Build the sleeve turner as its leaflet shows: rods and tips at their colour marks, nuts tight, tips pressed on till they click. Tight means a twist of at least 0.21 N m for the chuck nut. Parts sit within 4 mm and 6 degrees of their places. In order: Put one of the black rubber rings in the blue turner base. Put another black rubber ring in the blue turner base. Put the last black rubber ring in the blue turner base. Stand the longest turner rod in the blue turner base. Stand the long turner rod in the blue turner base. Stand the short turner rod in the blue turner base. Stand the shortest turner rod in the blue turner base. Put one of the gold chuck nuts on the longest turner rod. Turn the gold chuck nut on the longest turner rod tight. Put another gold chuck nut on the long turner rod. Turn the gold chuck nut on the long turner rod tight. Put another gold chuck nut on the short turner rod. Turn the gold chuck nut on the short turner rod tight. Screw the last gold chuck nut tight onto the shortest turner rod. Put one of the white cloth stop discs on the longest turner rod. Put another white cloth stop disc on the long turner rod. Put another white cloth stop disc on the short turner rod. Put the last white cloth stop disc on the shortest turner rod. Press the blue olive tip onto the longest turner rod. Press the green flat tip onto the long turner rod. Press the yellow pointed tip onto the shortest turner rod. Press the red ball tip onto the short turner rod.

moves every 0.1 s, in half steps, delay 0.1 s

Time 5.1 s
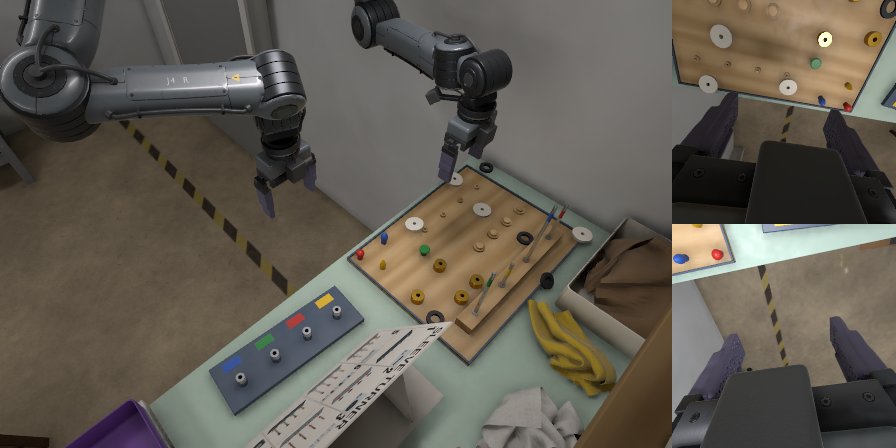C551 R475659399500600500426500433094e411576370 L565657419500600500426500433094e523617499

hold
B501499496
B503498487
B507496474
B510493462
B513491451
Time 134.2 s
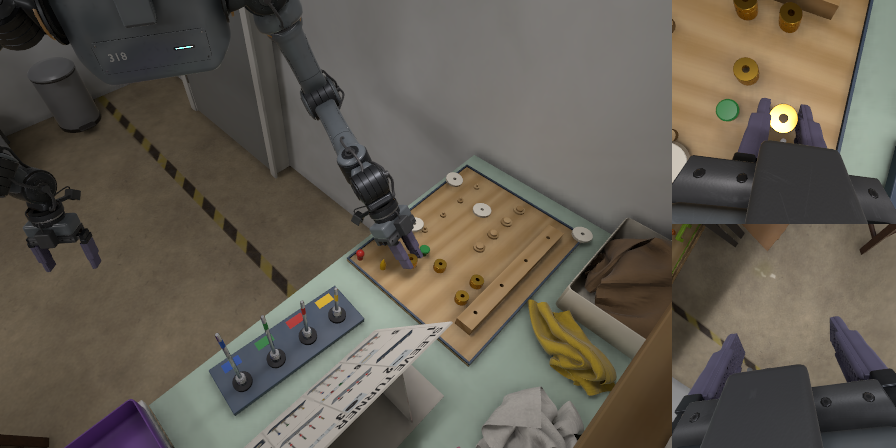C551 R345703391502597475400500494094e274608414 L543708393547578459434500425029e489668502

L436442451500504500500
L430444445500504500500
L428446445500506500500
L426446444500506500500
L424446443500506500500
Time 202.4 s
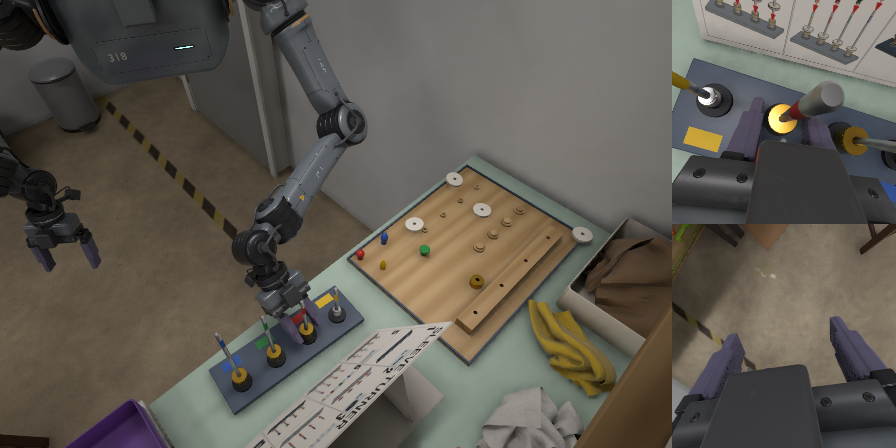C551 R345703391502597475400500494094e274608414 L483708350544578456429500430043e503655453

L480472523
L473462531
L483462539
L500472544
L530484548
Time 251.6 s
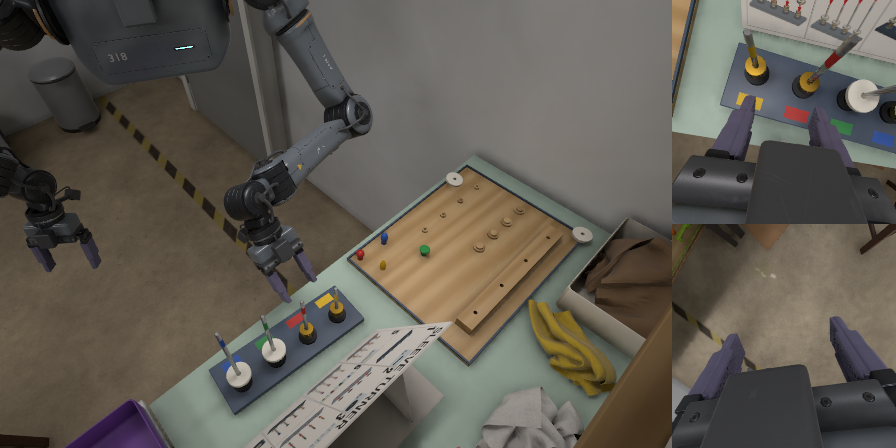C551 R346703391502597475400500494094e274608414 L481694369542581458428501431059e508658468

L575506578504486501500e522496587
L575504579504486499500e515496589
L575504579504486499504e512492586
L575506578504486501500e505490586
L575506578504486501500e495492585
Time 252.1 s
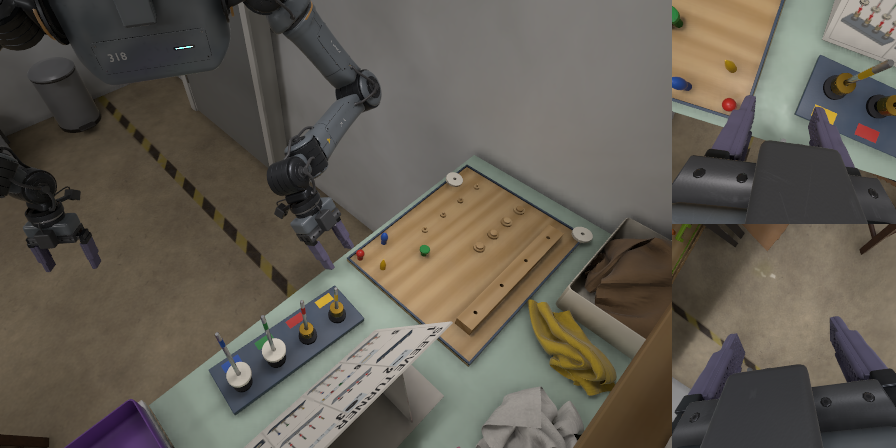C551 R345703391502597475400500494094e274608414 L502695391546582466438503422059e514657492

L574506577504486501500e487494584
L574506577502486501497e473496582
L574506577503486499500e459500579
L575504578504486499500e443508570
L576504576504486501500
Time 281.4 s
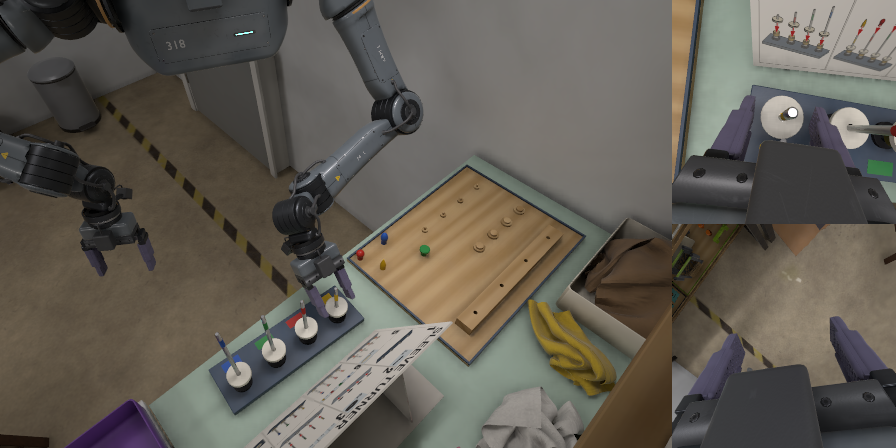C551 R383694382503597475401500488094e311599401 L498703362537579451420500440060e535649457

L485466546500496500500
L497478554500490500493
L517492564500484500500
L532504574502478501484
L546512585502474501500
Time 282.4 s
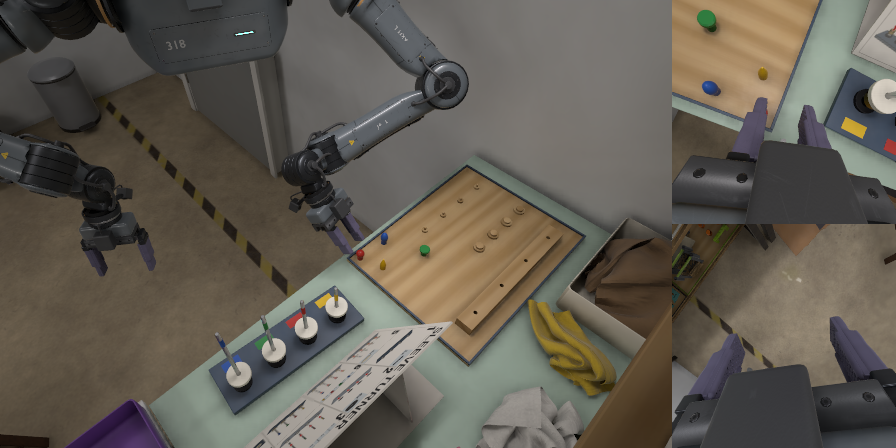C551 R383694382503597475401500488094e311599401 L510698401551579465444500417036e557630455

L538510569500478500500
L530508554500482500500
L520506536502488501500
L510504520502494501500
L503502509
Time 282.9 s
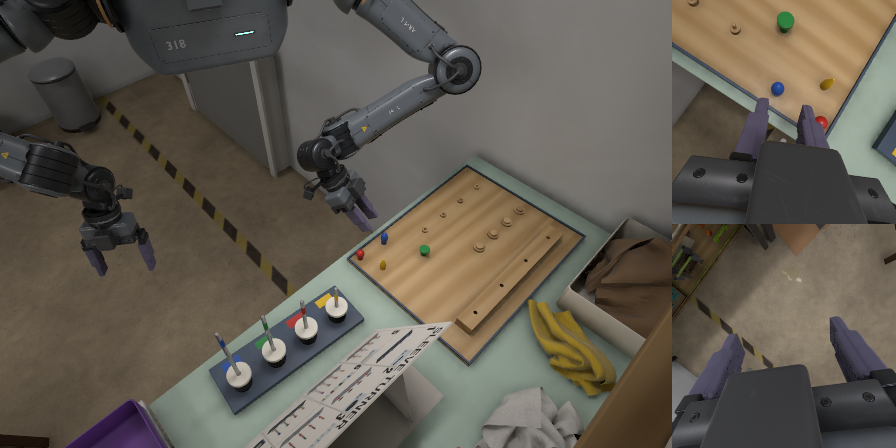C551 R383694382503597475401500489094e311599401 L519701418556579475460500408033e563625462

L501500503501500498503
hold
hold
hold
L500500500500500500503
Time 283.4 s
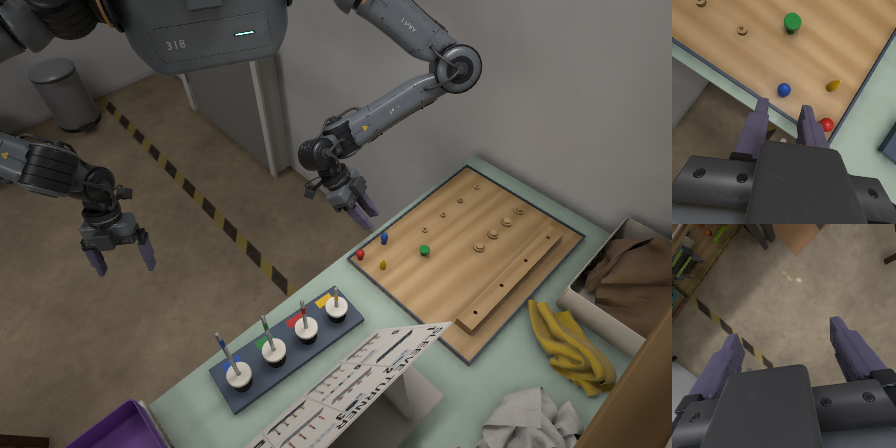C551 R383694382503597475401500489094e311599401 L520701419557579476460501408033e564624462

L500500500500500500496
hold
hold
L505508497500500500506
L513516494
L524530491
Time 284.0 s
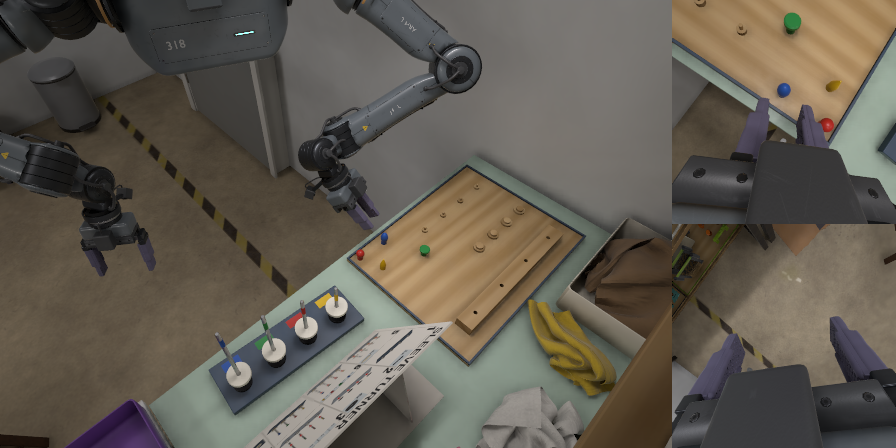C551 R383694382503597475401500488094e311599401 L520701419557579476460501408032e563625462

L533542488
L537548485497500501500
L532548485
L525536489500500500500
L515522492
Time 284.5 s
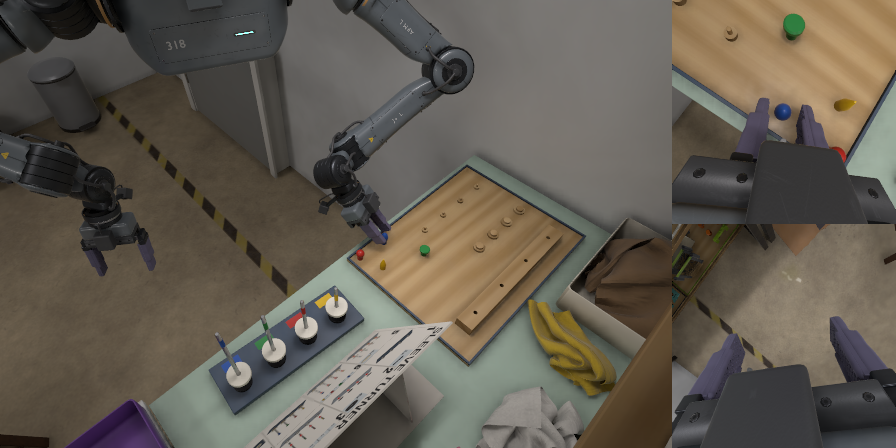C551 R383694382503597475401500489094e311599401 L529712415557579476461500408032e562631471

L506510496
L503502499
hold
L500500500500500500468
hold
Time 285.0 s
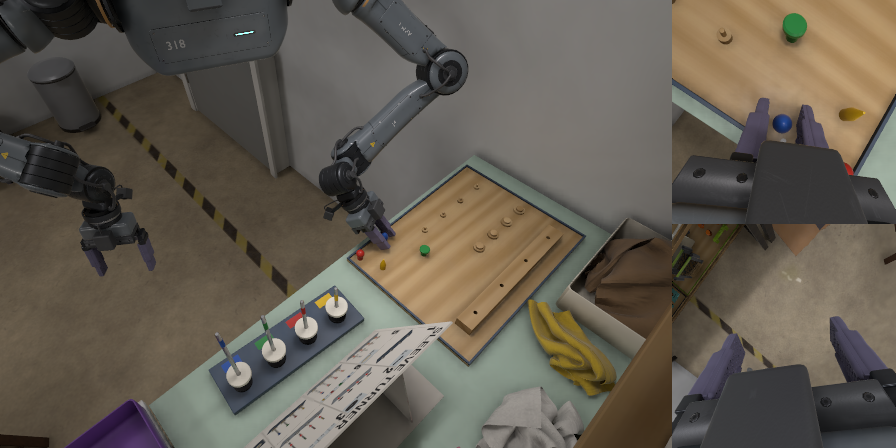C551 R383694382503597475401500488094e311599401 L531715414557579476461500408032e560633474

hold
hold
hold
hold
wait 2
L500490500
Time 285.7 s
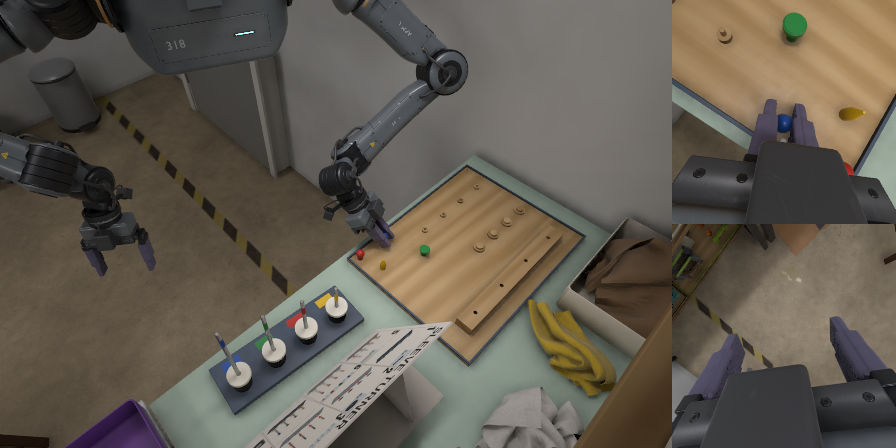C551 R383694382503597475401500489094e311599401 L531715414557579476461500408018e560634474

L498478499
L497460495
L494446485500502500500
L485440470500504500500
L472440451500506500500
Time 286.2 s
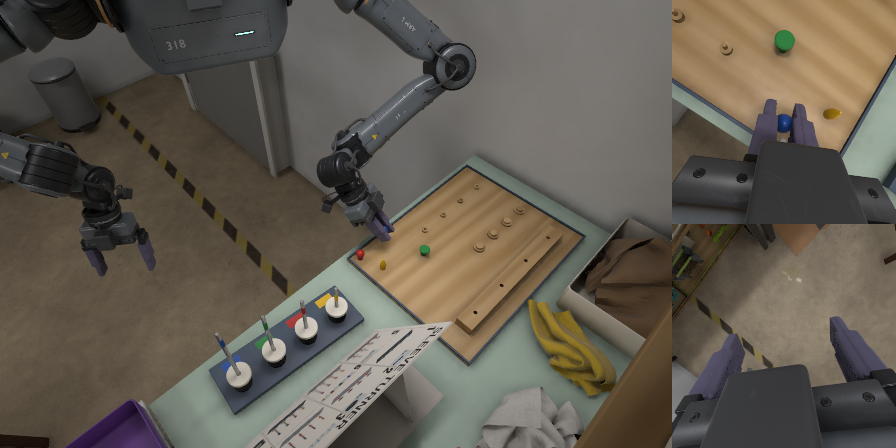C551 R383694382503597475401500488094e311599401 L530707413556579475460500408018e563629472

L459446432500510500500
L455450420500512500500e474512445
L456450416500512500500e468514443
L459450415500512500500e466516449
L459454419498512499500e463518452
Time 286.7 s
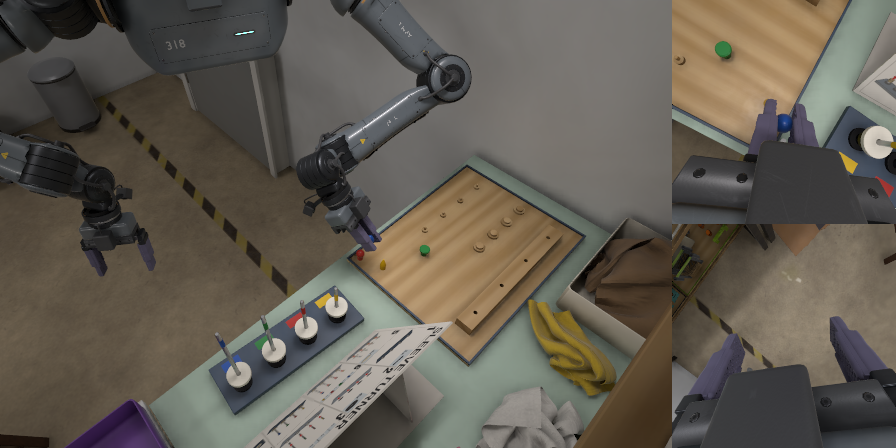C551 R383694382503597475401500489094e311599401 L518691392553579470451500413018e558631460

L457454420498512499500e461514451
L454452422500512500500
L450452422500512500500
L447452424500512500500
L445452425498512499500
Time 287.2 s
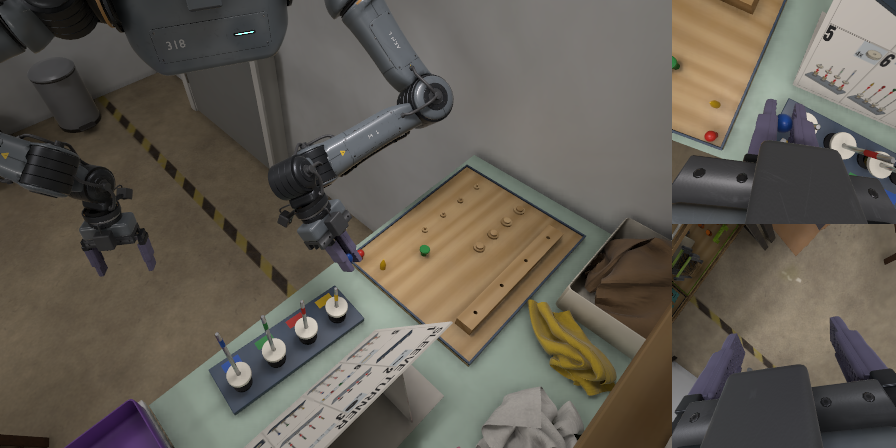C551 R383694382503597475401500489094e311599401 L505678370550579464441500419018e547635446

L438454425498512499500
L433456427500512500500
L430460433500512500500
L429466434500514500500
L428464436498514499500
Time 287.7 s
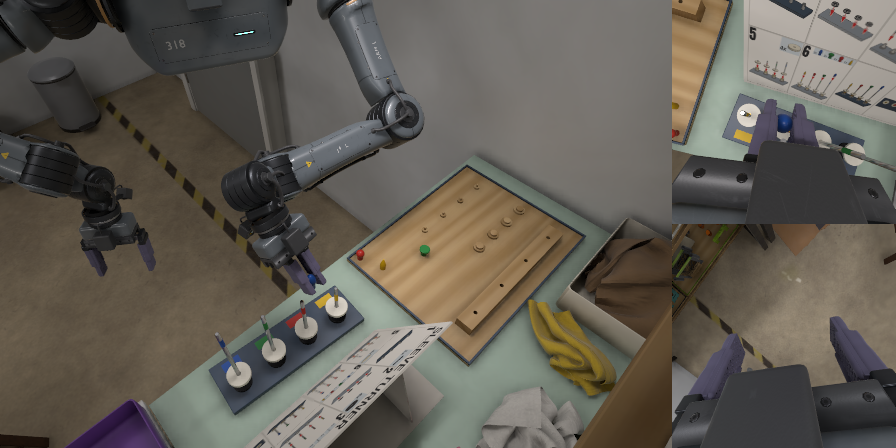C551 R383694382503597475401500489094e311599401 L487666351546579459432501426018e529635431

L423462439497512501500
L422464443500512500500
L421464446500512500500
L420466448500512500500
L422470449499512502500
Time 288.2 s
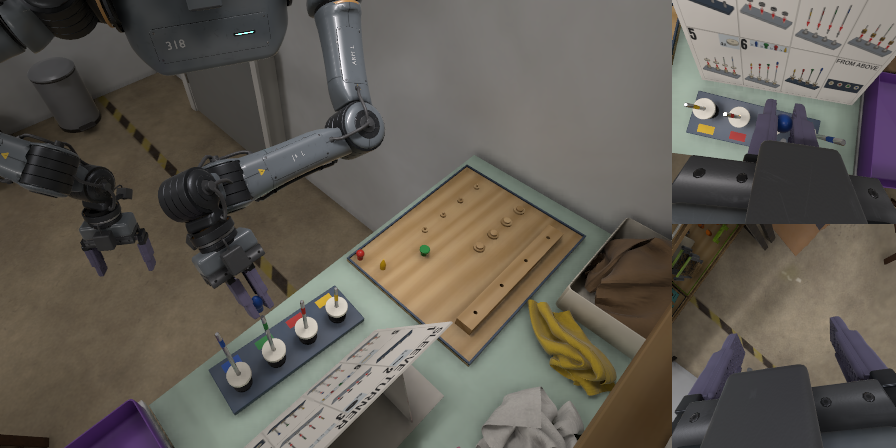C551 R383694382503597475401500489094e311599401 L468657336541579454425501434018e508632420

L432482457497510501500
L447496468498508499500
L470506482
L488512492
L497510497
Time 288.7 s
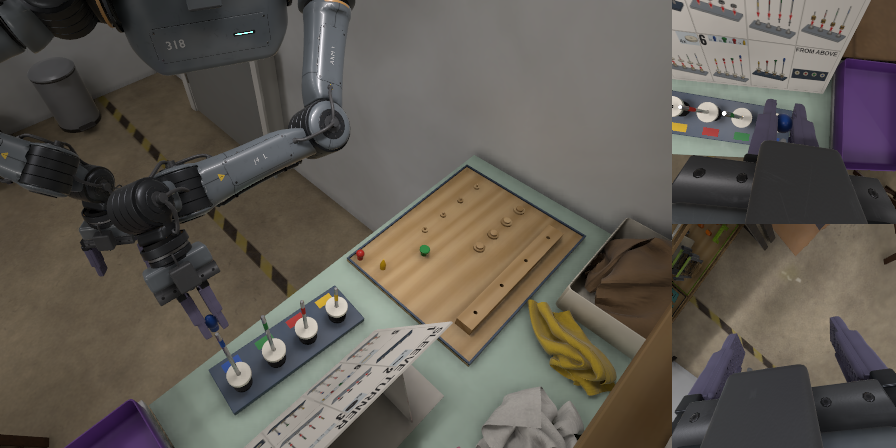C551 R383694382503597475401500489094e311599401 L451654326538579451420500440018e491628416

hold
hold
hold
L503510499
L504518499
L502518501
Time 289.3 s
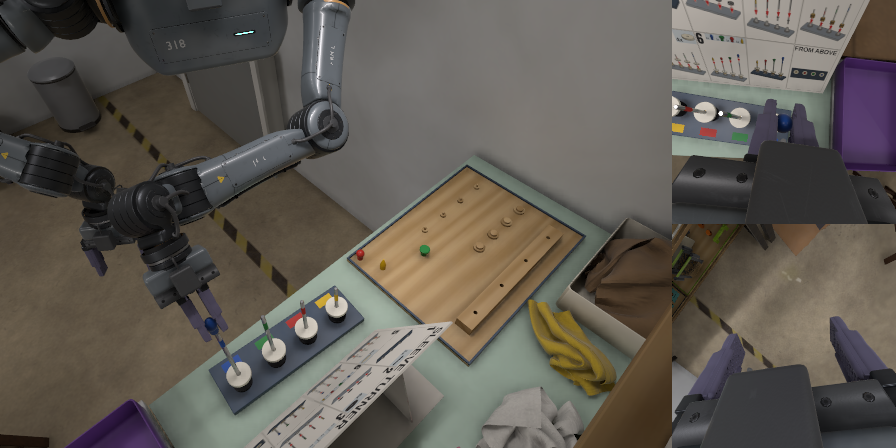C551 R383694382503597475401500488094e311599401 L451655325537579451420500440018e491628416

L500516500
L500510500
hold
hold
L502508501
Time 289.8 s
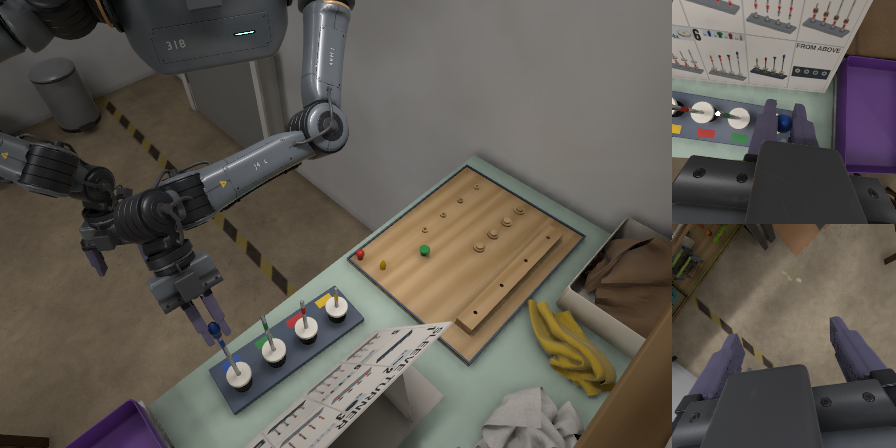C551 R383694382503597475401500489094e311599401 L451658325537578450420500440018e490629417

L502514501
L500516500
L500518500
L500520500
L500516500
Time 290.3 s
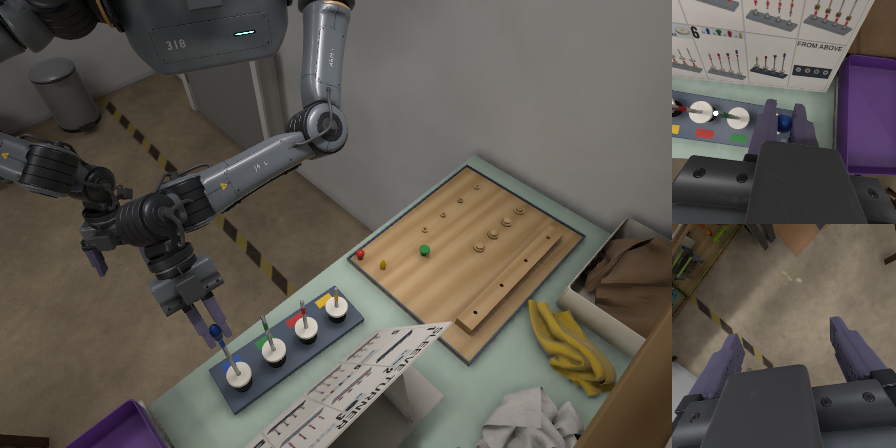C551 R384694382503597475401500488094e311599401 L451661325538578451420500440018e490630417

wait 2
L500508500
L500502500
L500500500
L500498500
hold
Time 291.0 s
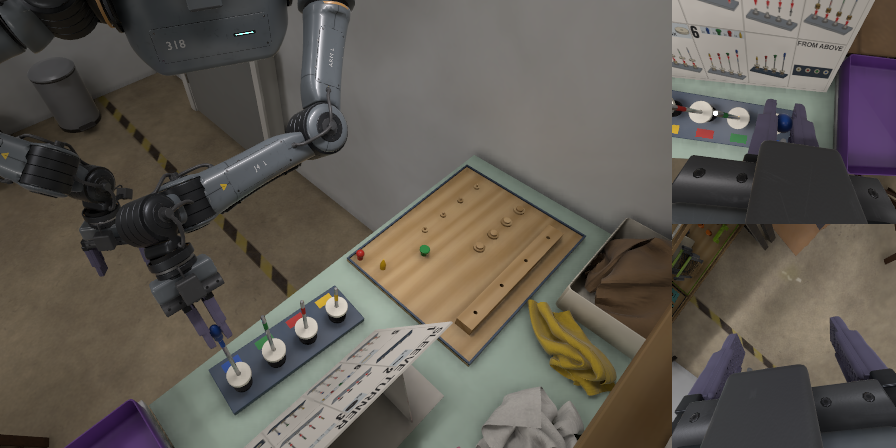C551 R383694382503597475401500489094e311599401 L451661325538578451420500440018e490630417

L500496500
hold
hold
L500500500
hold
hold
hold
L500500500500500500514
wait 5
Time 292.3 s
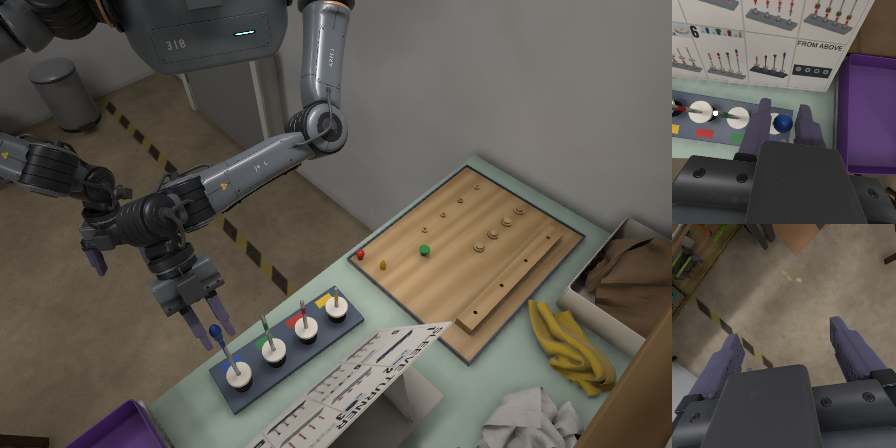C551 R383694382503597475401500489094e311599401 L451660325537579451420500440032e490630417

L499498502
L495490509
L488478517
L478466529
L477462539
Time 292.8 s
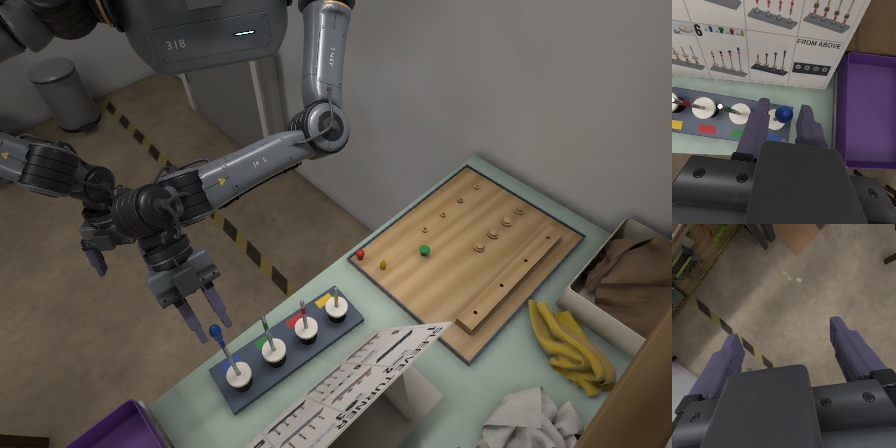C551 R383694382503597475401500488094e311599401 L449657328537579451420500440032e491629417

L492472544502498501500
L514490547502494501500
L539510549500490500500
L559528551500488500504
L573538554500486500500
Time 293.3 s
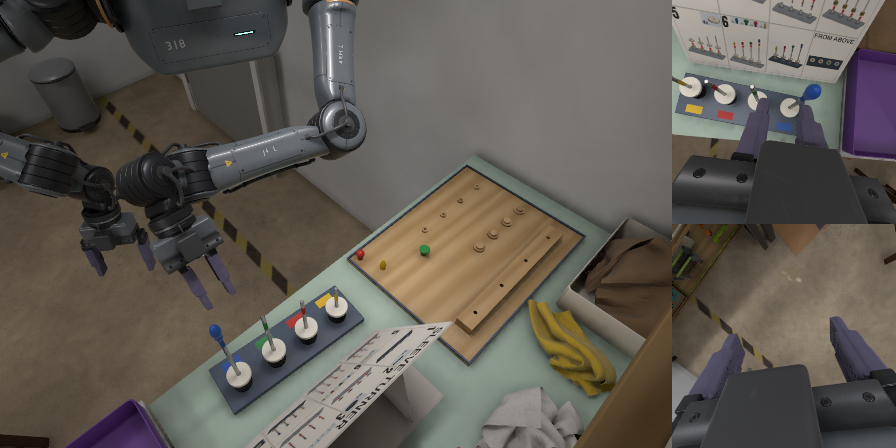C551 R383694382503597475401500488094e311599401 L453654341539579452423500436032e499629417

L580542558501486498500
L581542561503484499500
L580544562502484501500
L582544565500484500500
L584544566500484500500
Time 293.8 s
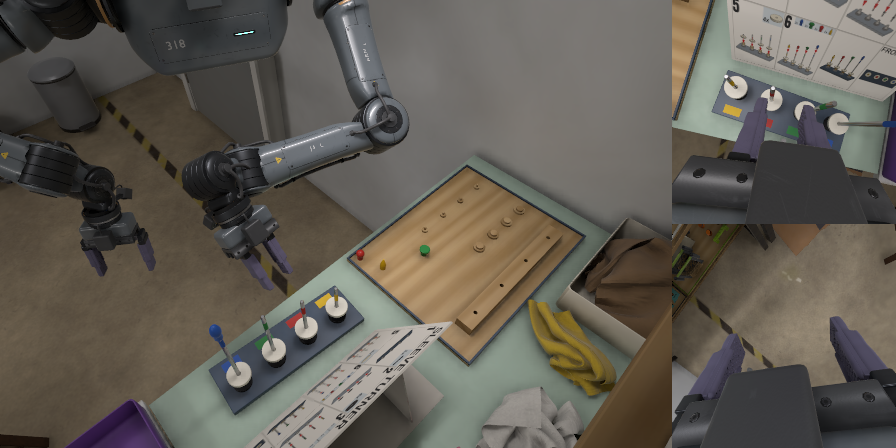C551 R383694382503597475401500488094e311599401 L475665357545579458433500426036e521633425

L584542564502484501500
L583542561502486501500
L580542562501486498500e566492549
L580542564501484498500e562488548
L580542562500484500500e556492554
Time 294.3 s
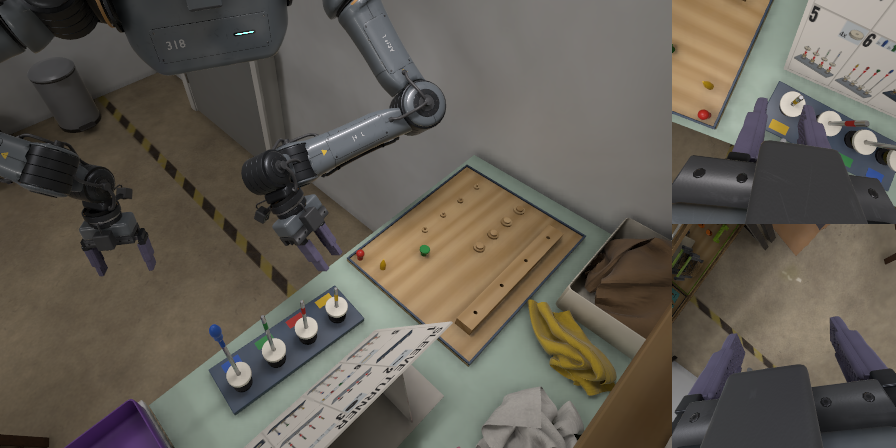C551 R383694382503597475401500488094e311599401 L495676373550579464442500418036e541633439

L579544560500484500504e552494559
L581544561500484500500e547492562
L580544562502486501500
L580544562500486500500
L580544562500484500503
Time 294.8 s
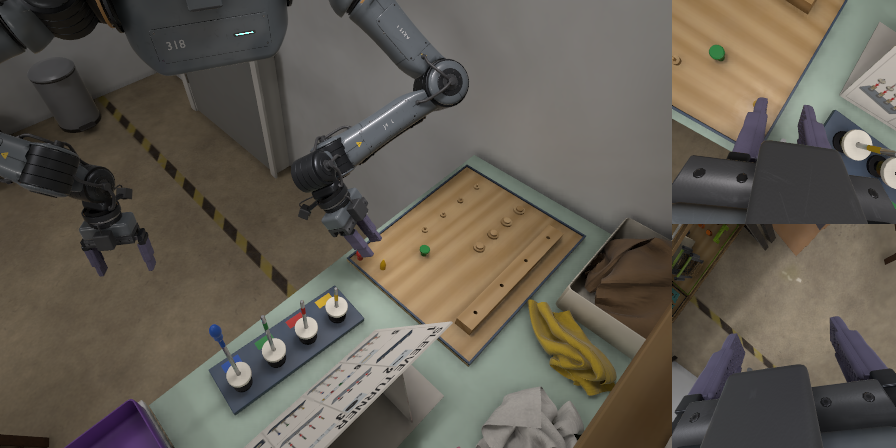C551 R383693382503597475401500488094e311599401 L520689391555579473456500410037e556631455

L579542562500484500500
L572540557501486498500
L560534547501488498500
L548524535500492500500
L532516523500494500500
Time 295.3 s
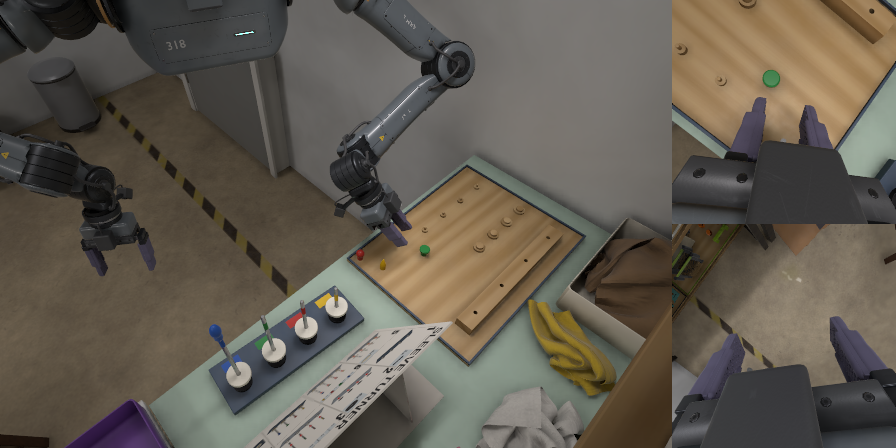C551 R383694382503597475401500488094e311599401 L539699405558579480468500405039e563630473

L519508513
L508504503
L502500501
L500500500
hold
L503502499
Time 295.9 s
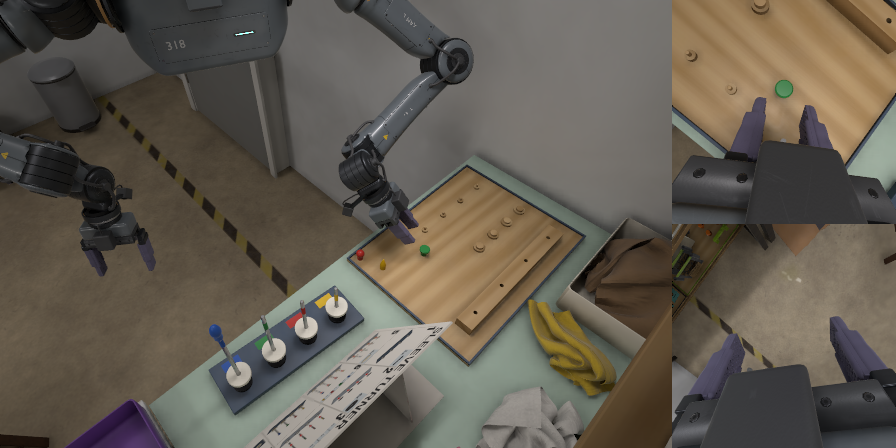C551 R383694382503597475401500489094e311599401 L543701409559579482470500404039e563631478

L507508498
L514518496
L522532490
L529542489
L533546488
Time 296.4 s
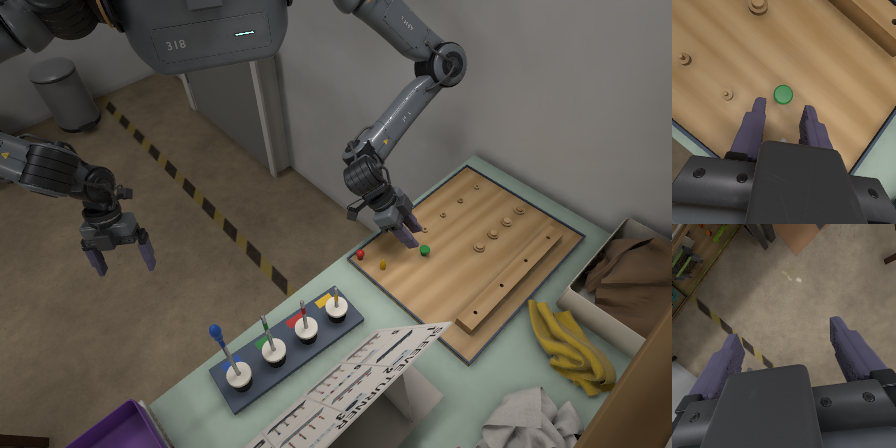C551 R384694382503597475401500489094e311599401 L547705407559579482470500404039e559636482

L532542492
L525530496
L516516497
hold
L502500501
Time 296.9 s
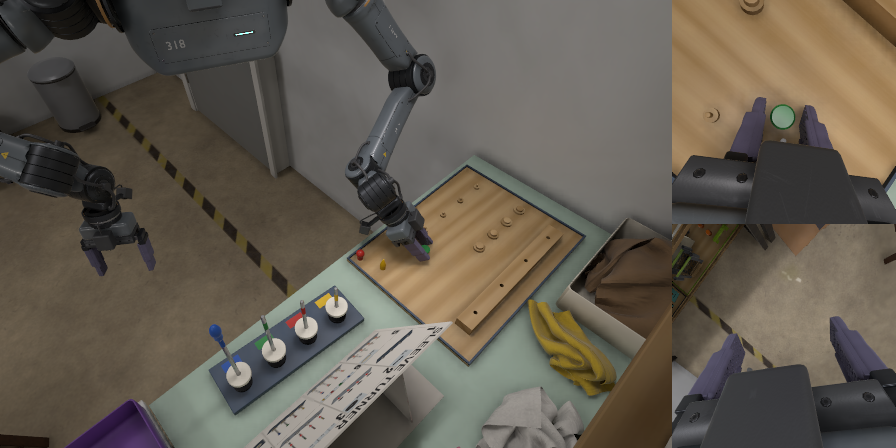C551 R383694382503597475401500488094e311599401 L554715405559579482471500404039e547647491

L500500500500500500462
hold
hold
hold
hold
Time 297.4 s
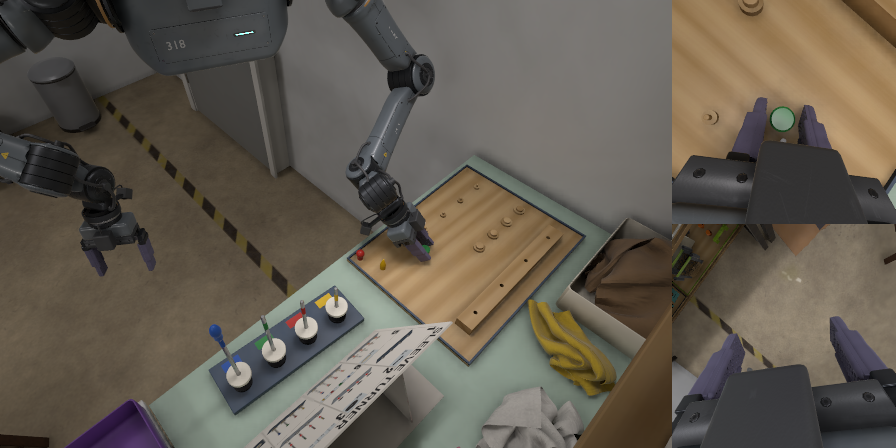C551 R383694382503597475401500489094e311599401 L554715405559579482471500404029e546647492

hold
hold
hold
L502490501
L500478500
L496462494
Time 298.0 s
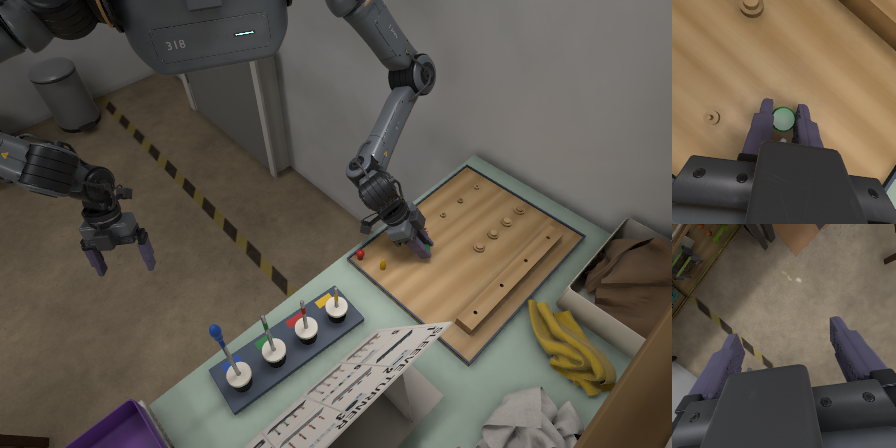C551 R383694382503597475401500489094e311599401 L554714405559579482470500404025e547647491

L489448488500502500500
L478446472500506500500
L464450456500510500500
L448454441500512500500
L438458431500514500500
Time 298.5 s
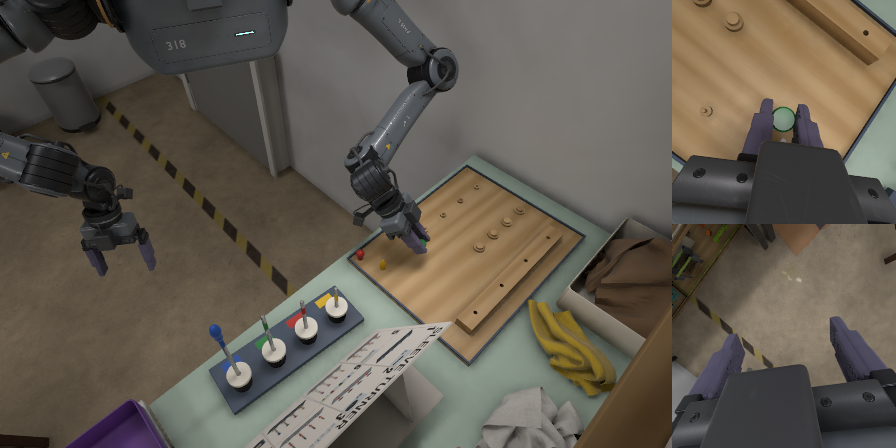C551 R383694382503597475401500489094e311599401 L548700398558578478465500406025e557638481

L436458426502514501500
L434458426501516503500
L432460425499516502500
L434462426500516500500
L434460426500516500500
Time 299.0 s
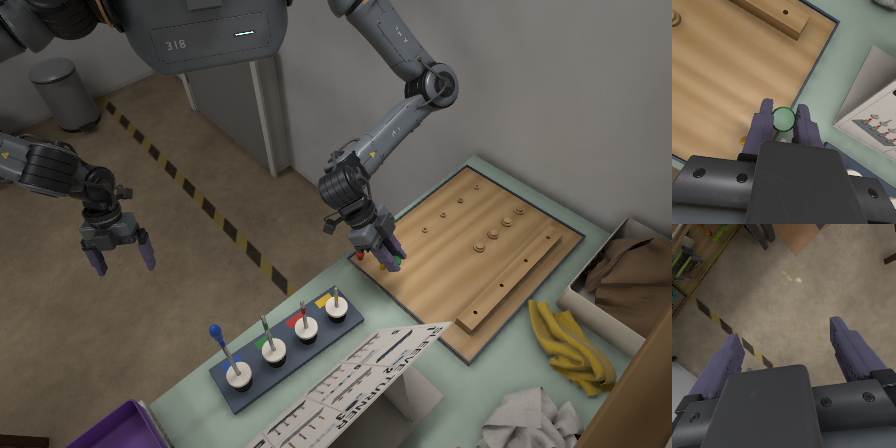C551 R383694382503597475401500489094e311599401 L529688378554579471452500412025e553638462

L433460427499516502500e459502434
L432460427499516502500e456500435
L433458427498516499500e452502440
L432460431498516499500e451502446
L433462436500516500500e447502451
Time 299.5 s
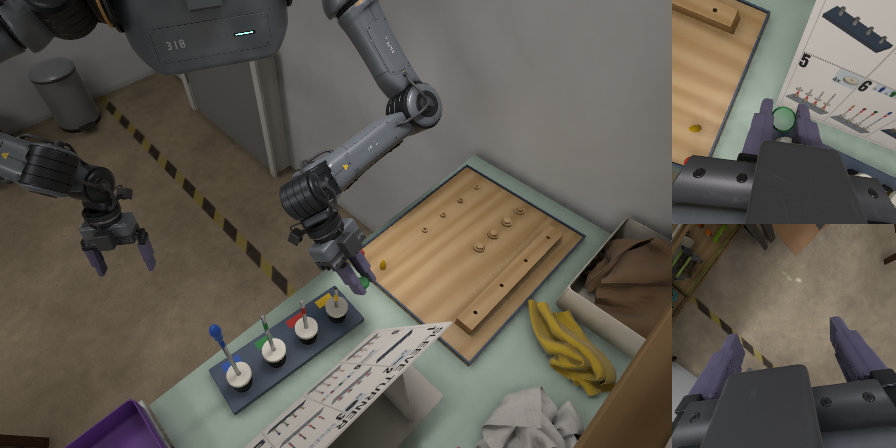C551 R383694382503597475401500489094e311599401 L511677358549579463439500421025e541638445

L428462438500516500500
L421460445500516500500
L414458453500516500500
L410460460500516500500
L409466468498516499500
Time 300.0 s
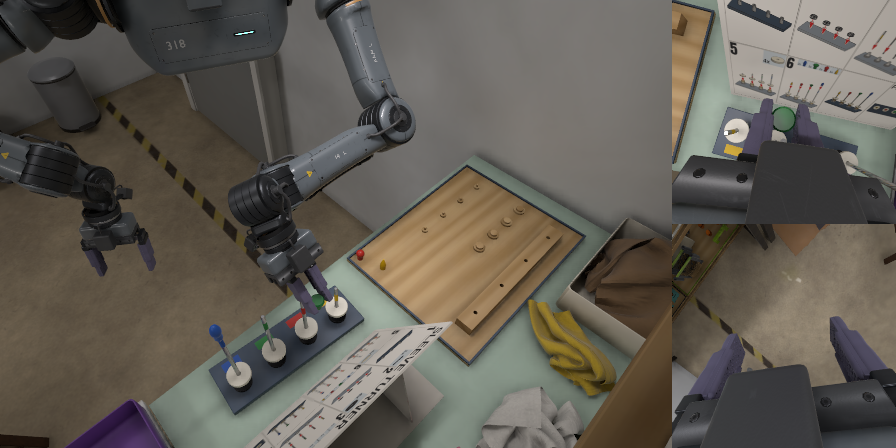C551 R383694382503597475401500489094e311599401 L489666343543579456428501431025e525637431

L413472477499516502500
L427482486499512502500
L442494491500508500500
L464506494500506500500
L484512499
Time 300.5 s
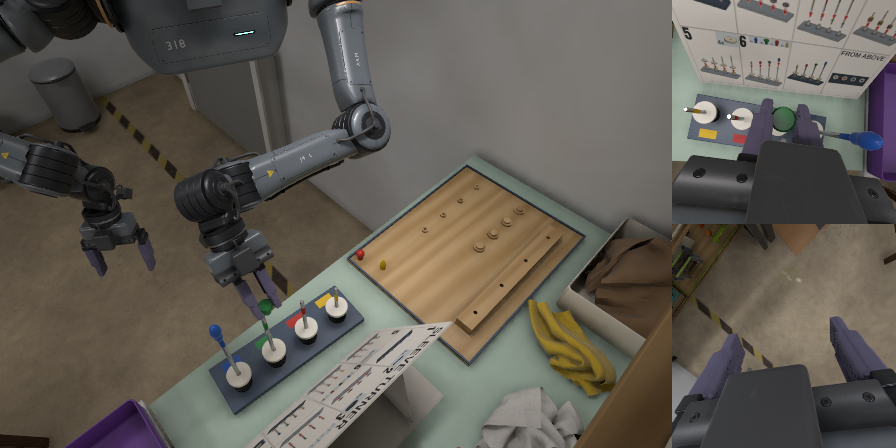C551 R383694382503597475401500489094e311599401 L469661338538579452421500439025e512635423

L497510501500502500500
hold
L500500500
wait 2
L497506501
L494514500
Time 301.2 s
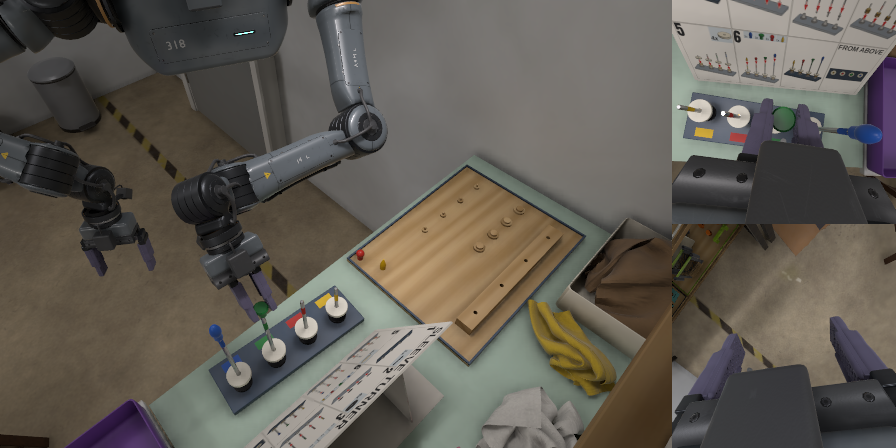C551 R383694382503597475401500488094e311599401 L467663338537579451420500440025e510636424

L494518500
L498516499
L500510500
hold
hold
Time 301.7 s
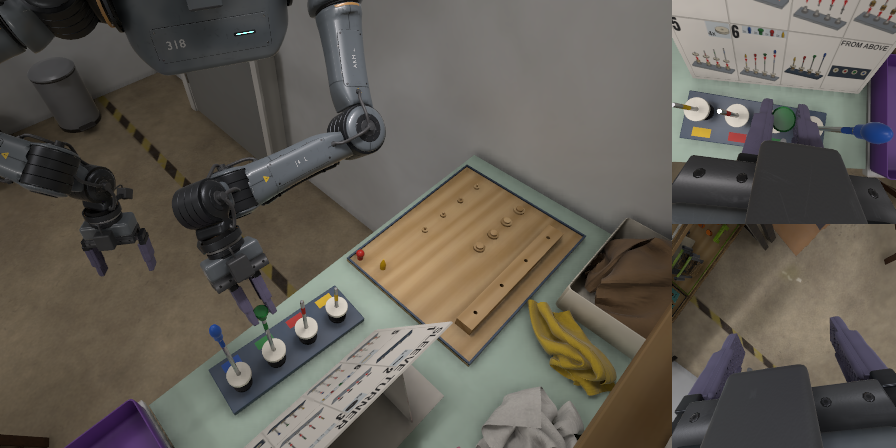C551 R384694382503597475401500488094e311599401 L467666338537579451420501440025e509637424

hold
L498506499
L498512499
L498516499
L499518497
L499518497
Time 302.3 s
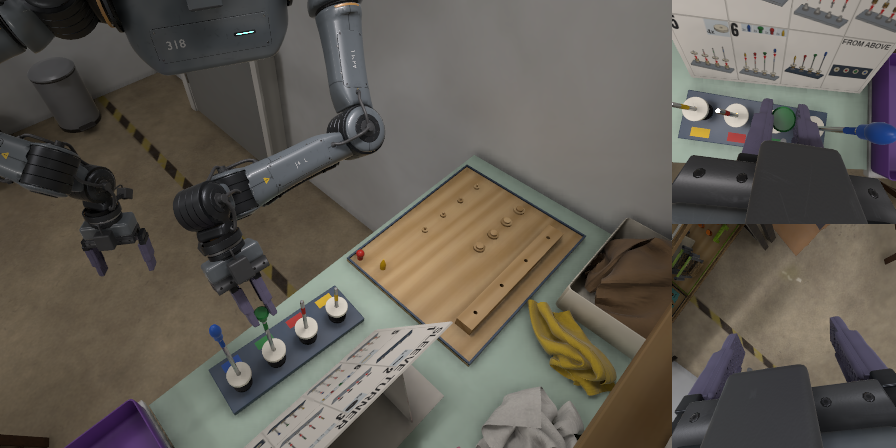C551 R384694382503597475401500488094e311599401 L467668338537579451420501440025e509637425

L499516497
hold
hold
L499508497
L499502497
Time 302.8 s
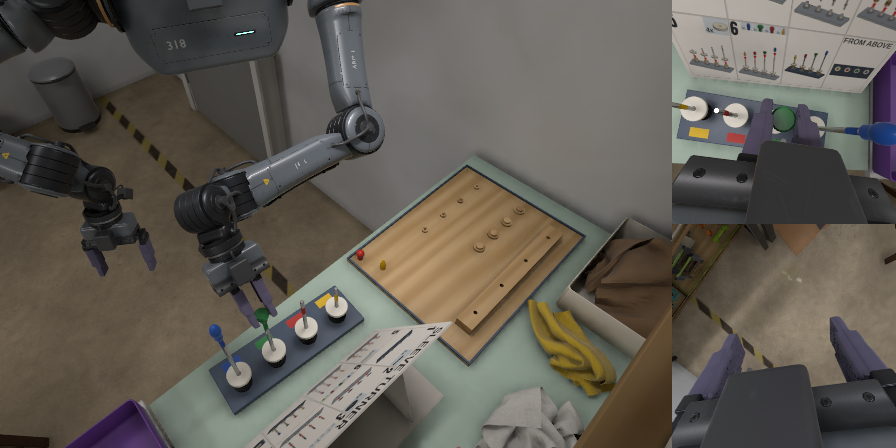C551 R384694382503597475401500488094e311599401 L467669338538579451420501440025e509638425

L499498497
L497496497
hold
hold
L500500500500500500500
hold
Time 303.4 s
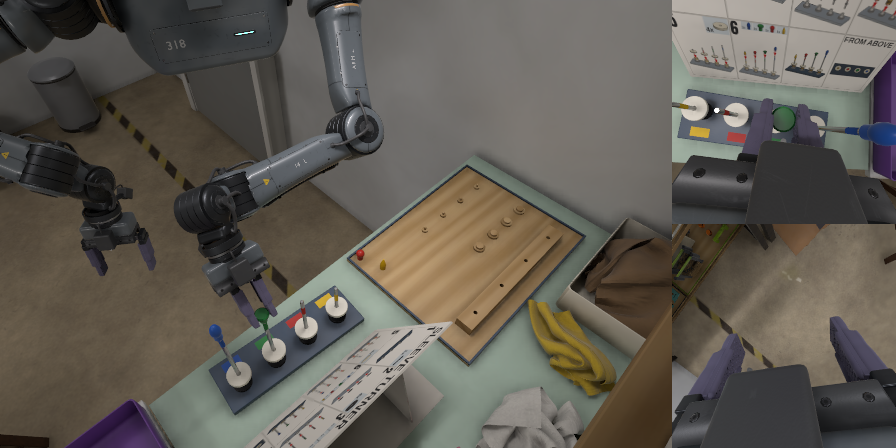C551 R384694383503597475401500489094e311599401 L467669338537579451420501440025e508638425

hold
hold
L499500497500500500515
L499500497500500500513
hold
hold
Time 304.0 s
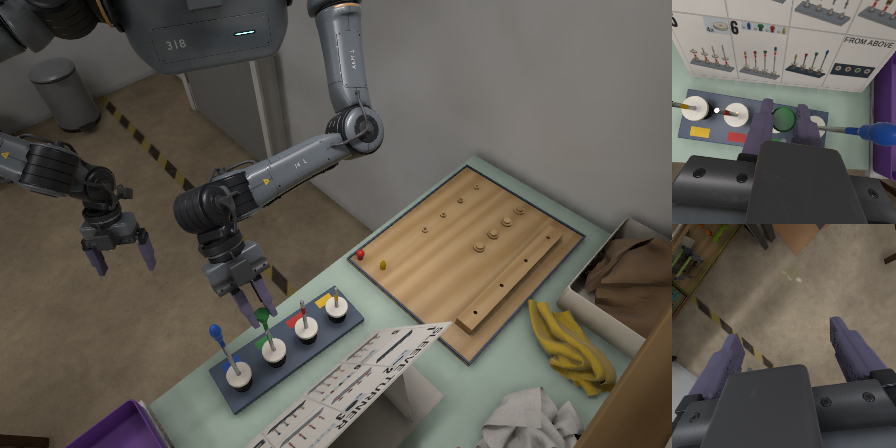C551 R383694383503597475401500488094e311599401 L467669338537579452420501440025e508638425

L500500500
hold
L499496504
L494488506
L489478515497500501500
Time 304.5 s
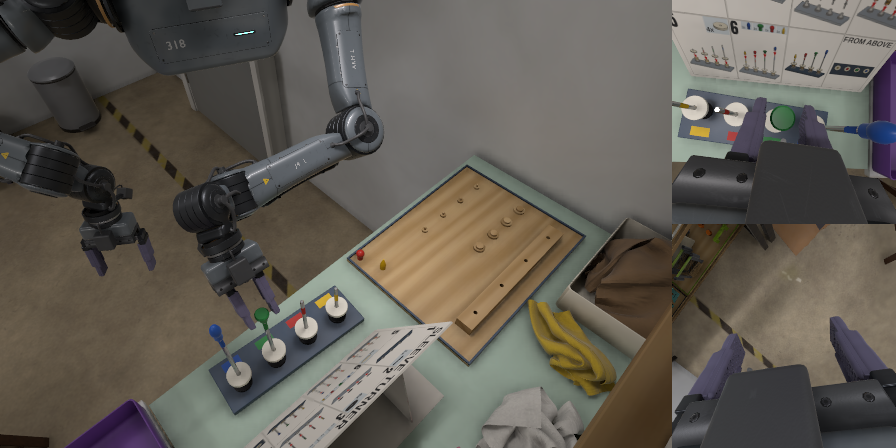C551 R383694382503597475401500488094e311599401 L466668338537579451420501440038e509638425

L480468529
L478466541500500500500
L487474544
L506490546
L530512548
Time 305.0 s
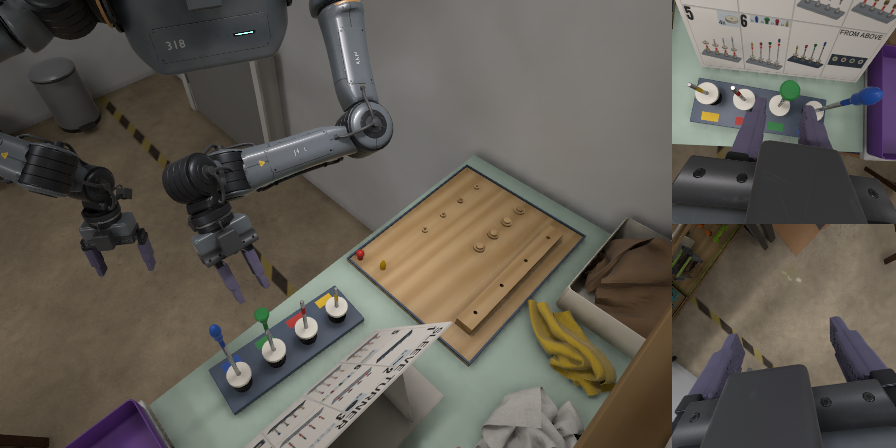C551 R383694382503597475401500488094e311599401 L462660348537579450420500440038e513634423

L551530550500500500503
L561542558
L564550561502500501497
L568552561
L572550564501500498493
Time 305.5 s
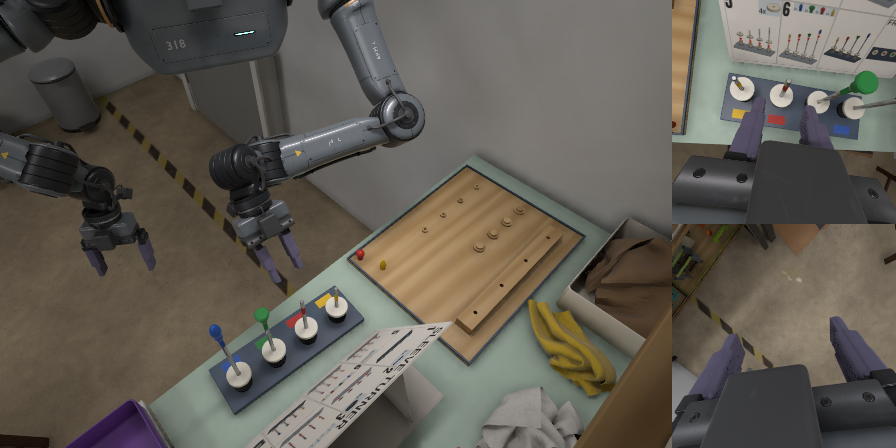C551 R383694382503597475401500488094e311599401 L477670363536579451420500440041e530636432

L571548566
L571546566
L569548565
L569550565e558484566
L569550565e552480566
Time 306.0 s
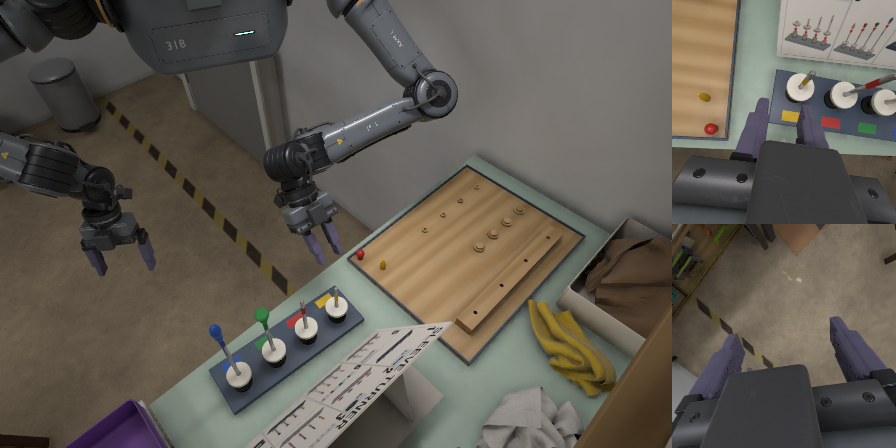C551 R383694382503597475401500488094e311599401 L497684381537579450420500440033e550634450

L569548565500500500496e548482573
L568548562e539486578
L565548559
L553542549500498500505
L541532537
